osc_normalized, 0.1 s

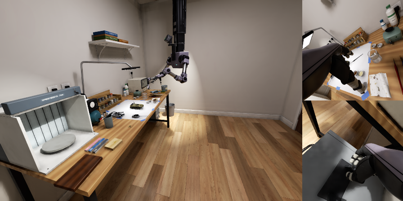R 410 -524 68, -24 -28 -93, 60 71 -37, 33, tips 16 25 124, 23 72 125, 5 73 124, -11 40 65, -27 38 59. L 589 364 369, 29 3 -96, -95 16 -28, 96, tips 15 12 123, 26 -105 124, 5 -106 125, -16 -106 122, -40 -102 103. Base. Camera 1259 1947 664, -32 -90 -30, -93 36 -6

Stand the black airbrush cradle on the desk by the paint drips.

[0.000, 0.003, -0.007, 0.000, 0.000, 0.000, 0.24, -0.004, -0.059, 0.010, -0.001, 0.024, 0.000, 0.000, 0.018, 0.005, 0.000, 0.000, 0.011, 0.000, 0.000, 0.010, 0.000, 0.000, 0.000, 0.000, 0.000, 0.000, -1.00, 0.000, 0.000, 0.000, 0.000, 0.000, 0.000, 0.000, 0.000, 0.000, 0.000, 0.000, 0.000, 0.000, 0.000, 0.000, 0.000, 0.000, 0.000]
